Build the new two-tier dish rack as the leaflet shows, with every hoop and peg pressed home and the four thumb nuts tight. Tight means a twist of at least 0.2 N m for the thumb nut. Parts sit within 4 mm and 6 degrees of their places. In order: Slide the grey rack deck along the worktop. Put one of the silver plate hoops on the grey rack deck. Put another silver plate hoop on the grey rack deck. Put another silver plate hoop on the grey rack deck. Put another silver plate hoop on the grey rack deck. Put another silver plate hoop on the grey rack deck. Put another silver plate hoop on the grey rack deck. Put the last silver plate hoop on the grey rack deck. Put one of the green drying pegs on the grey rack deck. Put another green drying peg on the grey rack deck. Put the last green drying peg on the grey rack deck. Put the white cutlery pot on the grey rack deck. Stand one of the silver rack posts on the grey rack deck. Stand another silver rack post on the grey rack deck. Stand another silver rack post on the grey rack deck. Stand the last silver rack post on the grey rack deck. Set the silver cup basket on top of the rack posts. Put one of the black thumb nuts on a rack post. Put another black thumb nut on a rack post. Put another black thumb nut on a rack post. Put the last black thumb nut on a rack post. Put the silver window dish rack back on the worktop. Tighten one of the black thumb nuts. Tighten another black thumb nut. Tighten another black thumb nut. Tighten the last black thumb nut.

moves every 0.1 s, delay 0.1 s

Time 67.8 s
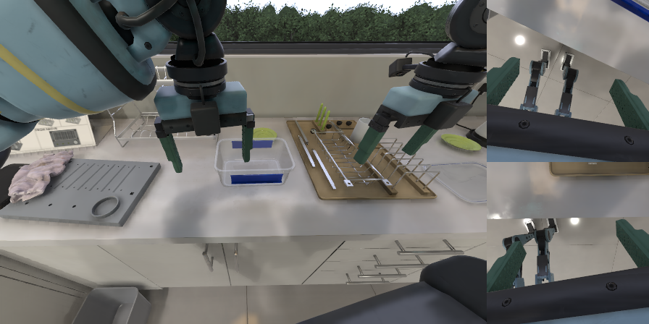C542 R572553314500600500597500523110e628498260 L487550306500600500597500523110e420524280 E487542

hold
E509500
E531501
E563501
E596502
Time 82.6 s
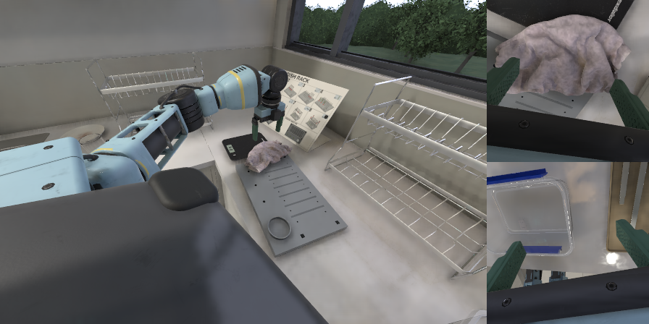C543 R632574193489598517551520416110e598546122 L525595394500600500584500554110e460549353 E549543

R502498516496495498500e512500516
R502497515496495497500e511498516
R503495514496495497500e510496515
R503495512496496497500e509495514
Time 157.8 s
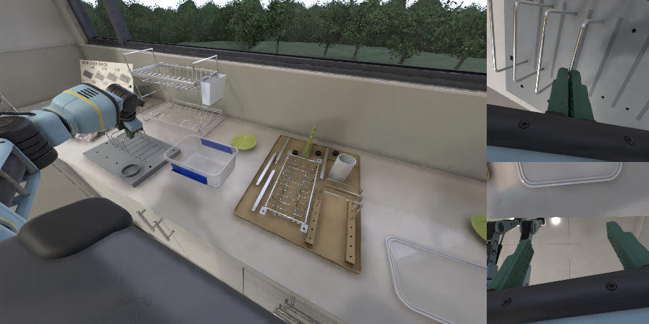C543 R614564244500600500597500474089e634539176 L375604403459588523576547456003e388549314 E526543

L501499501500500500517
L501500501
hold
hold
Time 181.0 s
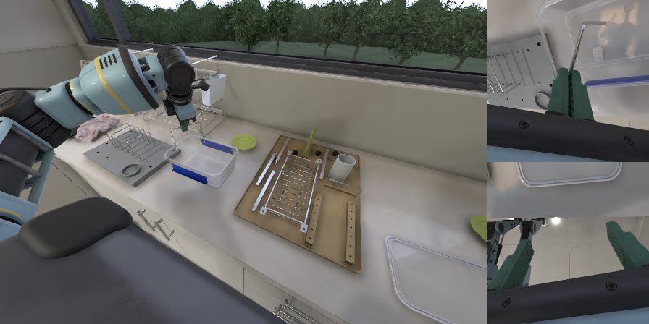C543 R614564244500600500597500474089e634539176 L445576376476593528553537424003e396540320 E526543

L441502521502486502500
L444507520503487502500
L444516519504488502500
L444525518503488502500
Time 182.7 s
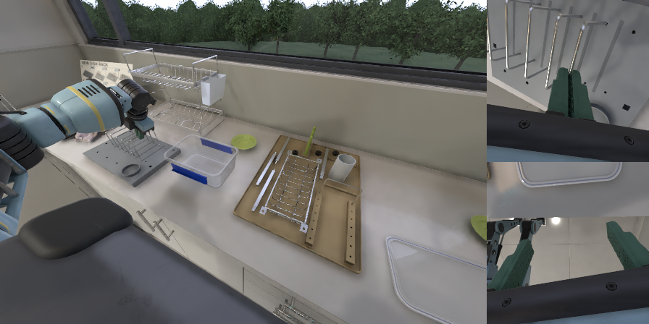C543 R614564244500600500597500474089e634539176 L392599394460589523577546456003e384547311 E526543

L500507500
hold
hold
hold
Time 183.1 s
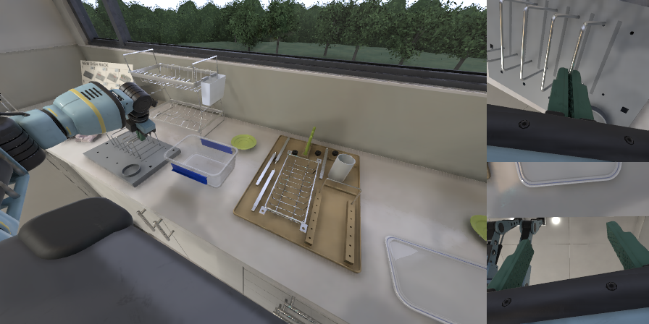C543 R614564244500600500597500474089e633539176 L392600395460589523577546456003e384547311 E526543

L499501500
L499496500
L499495500
L500496500
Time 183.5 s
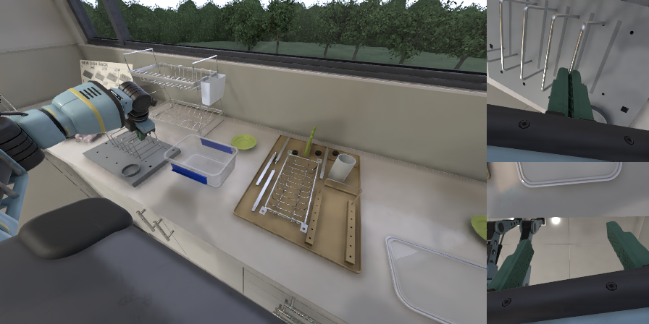C543 R614564244500600500597500474089e634539176 L392599394460589523577546456003e384547311 E526543

hold
hold
L499502500500499499500
L498504499499499499500
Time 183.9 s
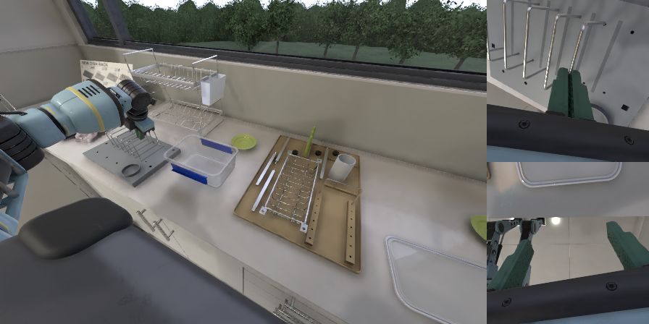C543 R614563244500600500597500474089e634539176 L392598394460589523577546456003e384547311 E526543

L498506499
L499507500
hold
hold
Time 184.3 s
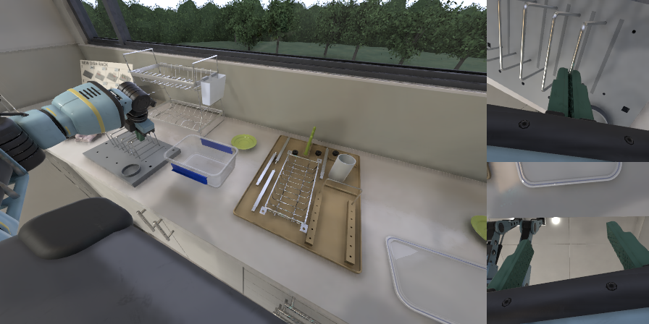C543 R614564244500600500597500474089e634539176 L392601394461590522578545456003e384548311 E526543

hold
L500506500
L500512499
L500513499
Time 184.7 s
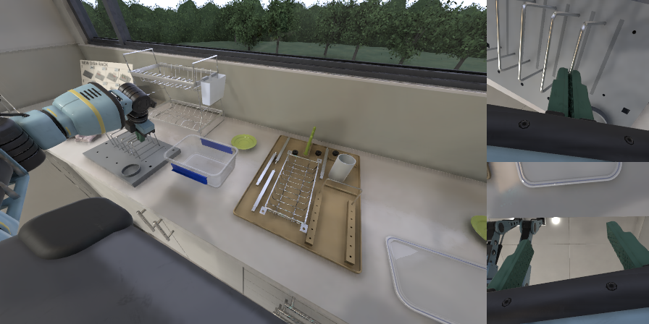C543 R614564244500600500597500474089e634539176 L391602394461590522578545456003e384548311 E526543

L500510499
L500508499
hold
L500508500499500499500
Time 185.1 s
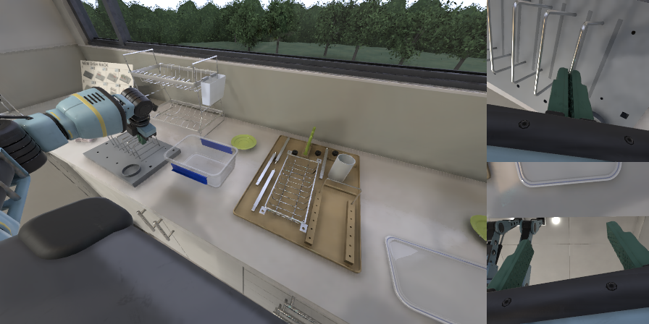C543 R614564244500600500597500474089e633539176 L391604394461589523578545457003e384549311 E526543

hold
hold
L499504500
L499500500
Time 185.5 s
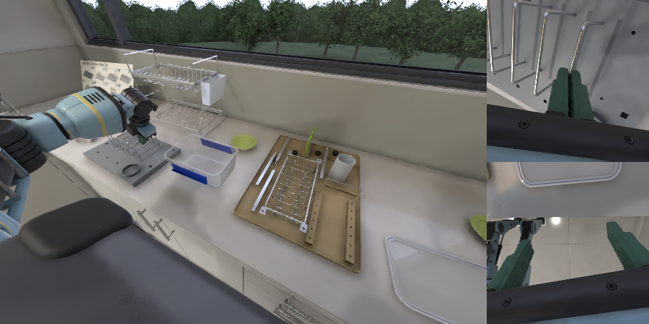C543 R614564244500600500597500474089e634539176 L392604394461589522578545457003e384549311 E526543

L499498500
hold
hold
L500499500500500500517
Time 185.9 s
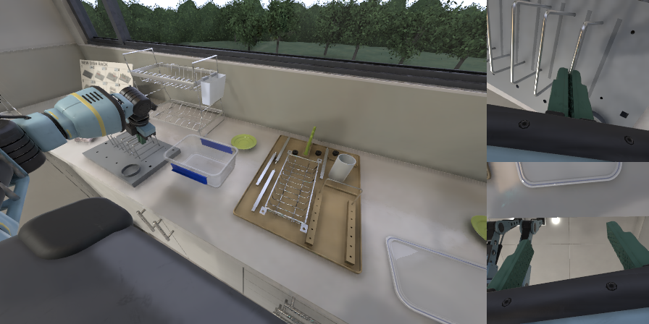C543 R614563244500600500597500474089e634539176 L392604394462590522578544456003e384549310 E526543

L500500500
hold
hold
hold
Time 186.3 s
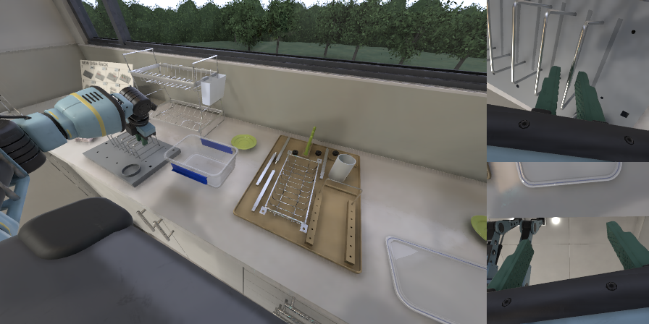C543 R614563244500600500597500474089e634539176 L392604394462590522578544456020e384549311 E526543

hold
hold
hold
hold
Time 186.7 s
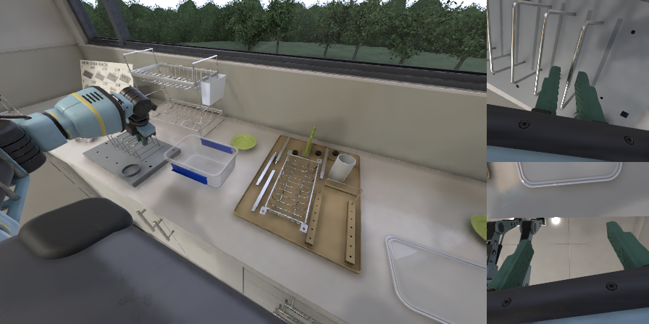C543 R614564244500600500597500474089e634539176 L392604394462590522578544456020e384549311 E526543

hold
L504485497
L511473494500501500500
L531476488499506499500e498491498
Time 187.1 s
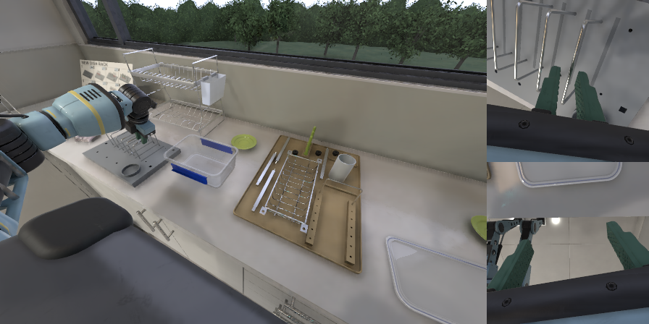C543 R614563244500600500597500474089e634539176 L393600393462590522578544456020e383548310 E526543

L550488483497512499500e503493503
L561495482496514499500
L564499481497514498500
L563499480498514498500
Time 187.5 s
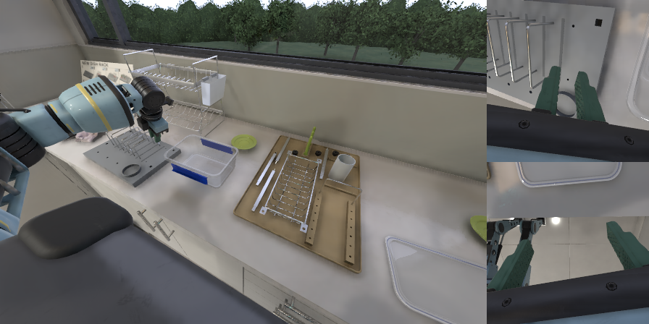C543 R614564244500600500597500474089e634539176 L415595386467591525570541441020e384546312 E526543

L562498480499515499500
L562499480499515500500e520498515
L561500479500515500500e523497516
L561500480500515499500e525499516
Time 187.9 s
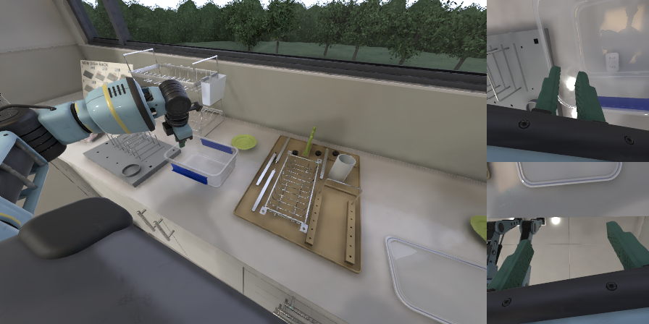C543 R614564244500600500597500474089e634539176 L443594377474592531555540427020e391546317 E526543

L560501481500515499500e529501517
L560500482500514500500e532501517
L561500482500514500500e537500517
L562500482500515499500e539500515
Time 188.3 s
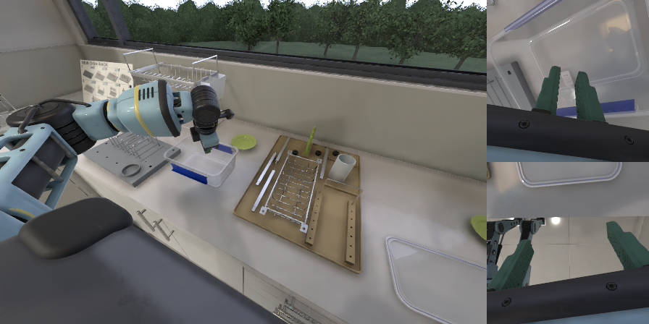C543 R614564244500600500597500474089e634539176 L470594368482592536537540416020e404546324 E526543

L563502481500515499500e543501514
L563502480501515499500e546501512
L563502480501515500500e547502509
L562500480501515500500e548500506
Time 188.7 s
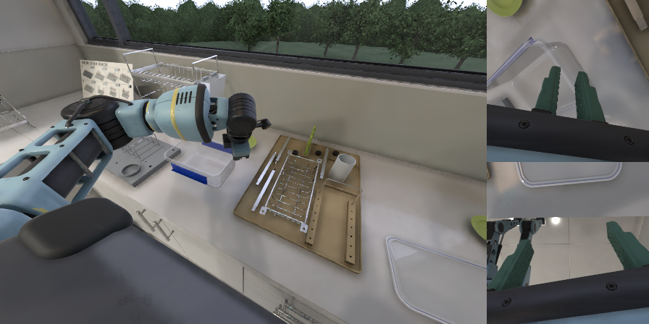C543 R614564244500600500597500474089e634539176 L498595359491591540517541410020e423546330 E526543

L561500479500515500500e548500503
L560499479500515499500e548500500
L560499479501515499500e548499496
L560501478501515499500e548500493
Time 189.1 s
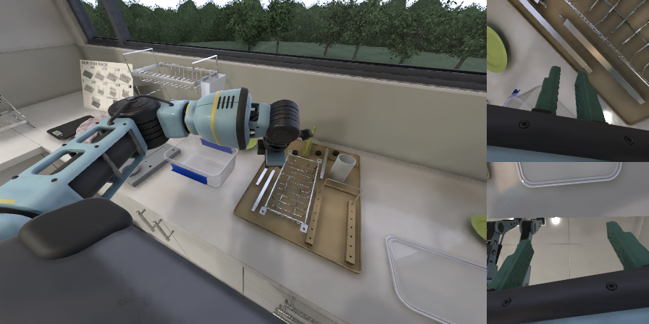C543 R614563244500600500597500474089e634539176 L525594350501591541496541409020e445546332 E526543

L561501478500515499500e549500490
L561502478500515500500e550501486
L562500478501515499500e550500482
L561500479501514499500e547500479
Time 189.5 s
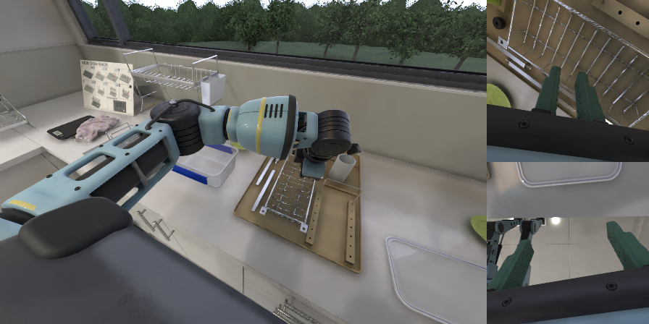C543 R614564244500600500597500474089e634539176 L552595340510591540476541412020e467546327 E526543

L557501481500514499500e544501477
L547500485500511499500
L535498489501508499500
L519499495
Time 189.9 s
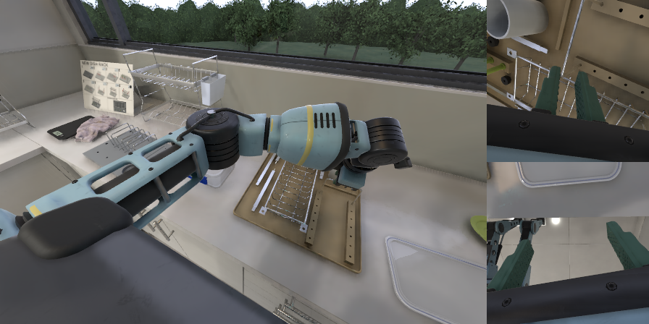C543 R614564244500600500597500474089e634539176 L575595332518591538460542418020e487546317 E526543

hold
L500500501500501500500
hold
hold
